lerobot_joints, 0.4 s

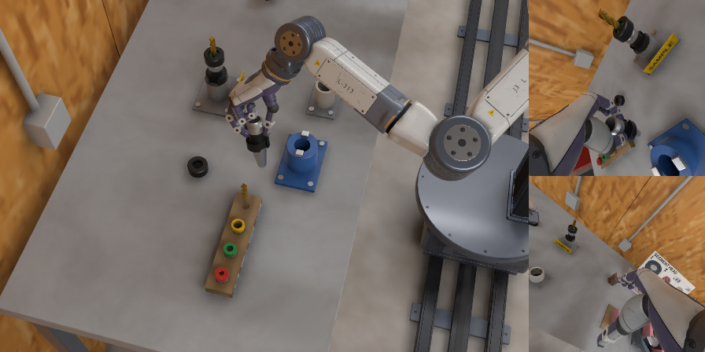R joints 116 16 -89 113 -100 93 -83, 450 37 297, 0 0 -100, 100 0 0, 96, tips 15 -12 123, 21 106 124, 4 106 125, -13 107 122, -28 104 102. L joints 57 57 -48 91 43 -86 14, 601 452 118, -18 39 -90, -98 -2 18, 22, tips 15 -29 124, 25 -64 125, 6 -66 125, -10 -43 56, -22 -42 51. Torso joints 731. Camera 366 1176 1184, 15 -50 -85, -97 -26 -2
{"right_j1.pos": 115.9, "right_j2.pos": 15.8, "right_j3.pos": -88.7, "right_j4.pos": 113.4, "right_j5.pos": -100.4, "right_j6.pos": 92.6, "right_j7.pos": -82.7, "right_grip.pos": 100, "right_thumb_x.pos": 14.9, "right_thumb_y.pos": -11.9, "right_thumb_z.pos": 123.1, "right_index_x.pos": 21.1, "right_index_y.pos": 105.6, "right_index_z.pos": 124.2, "right_middle_x.pos": 3.9, "right_middle_y.pos": 106.2, "right_middle_z.pos": 125.3, "right_ring_x.pos": -12.6, "right_ring_y.pos": 106.7, "right_ring_z.pos": 121.6, "right_little_x.pos": -28.1, "right_little_y.pos": 104.4, "right_little_z.pos": 102.2, "left_j1.pos": 56.7, "left_j2.pos": 57.2, "left_j3.pos": -47.9, "left_j4.pos": 91.0, "left_j5.pos": 43.2, "left_j6.pos": -85.6, "left_j7.pos": 14.3, "left_grip.pos": 23, "left_thumb_x.pos": 15.2, "left_thumb_y.pos": -28.7, "left_thumb_z.pos": 123.8, "left_index_x.pos": 24.6, "left_index_y.pos": -64.5, "left_index_z.pos": 125.0, "left_middle_x.pos": 5.5, "left_middle_y.pos": -66.4, "left_middle_z.pos": 124.6, "left_ring_x.pos": -10.0, "left_ring_y.pos": -43.2, "left_ring_z.pos": 55.8, "left_little_x.pos": -21.8, "left_little_y.pos": -41.6, "left_little_z.pos": 50.9, "t1.pos": 730.6}

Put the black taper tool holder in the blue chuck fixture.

{"right_j1.pos": 116.0, "right_j2.pos": 15.8, "right_j3.pos": -88.7, "right_j4.pos": 113.6, "right_j5.pos": -100.4, "right_j6.pos": 92.7, "right_j7.pos": -82.5, "right_grip.pos": 100, "right_thumb_x.pos": 14.9, "right_thumb_y.pos": -11.9, "right_thumb_z.pos": 123.1, "right_index_x.pos": 21.1, "right_index_y.pos": 105.6, "right_index_z.pos": 124.3, "right_middle_x.pos": 3.9, "right_middle_y.pos": 106.2, "right_middle_z.pos": 125.3, "right_ring_x.pos": -12.6, "right_ring_y.pos": 106.7, "right_ring_z.pos": 121.6, "right_little_x.pos": -28.1, "right_little_y.pos": 104.4, "right_little_z.pos": 102.2, "left_j1.pos": 58.4, "left_j2.pos": 59.9, "left_j3.pos": -40.3, "left_j4.pos": 84.8, "left_j5.pos": 64.7, "left_j6.pos": -85.8, "left_j7.pos": -0.3, "left_grip.pos": 7, "left_thumb_x.pos": 19.1, "left_thumb_y.pos": -63.1, "left_thumb_z.pos": 108.7, "left_index_x.pos": 21.1, "left_index_y.pos": -43.9, "left_index_z.pos": 117.2, "left_middle_x.pos": 5.4, "left_middle_y.pos": -52.0, "left_middle_z.pos": 118.3, "left_ring_x.pos": -10.1, "left_ring_y.pos": -43.5, "left_ring_z.pos": 55.5, "left_little_x.pos": -21.3, "left_little_y.pos": -41.1, "left_little_z.pos": 51.6, "t1.pos": 730.8}
